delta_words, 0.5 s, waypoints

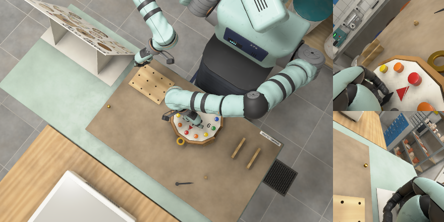R -81 1146 482, 0 100 0, -97 0 -25, 0, tips 12 34 90, 16 41 91, 5 38 53. L 126 1243 261, 0 100 0, -87 0 49, 15, tips 14 -19 91, 14 -58 92, 5 -36 62. Base. Camera 1289, 1 97 24, 100 -1 0

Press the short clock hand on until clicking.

R right 0 open 1t503505497i501495497m500500500 L left 3 up 2 tipaway 0 open 1t500501500i500500500m500500500 B500500500
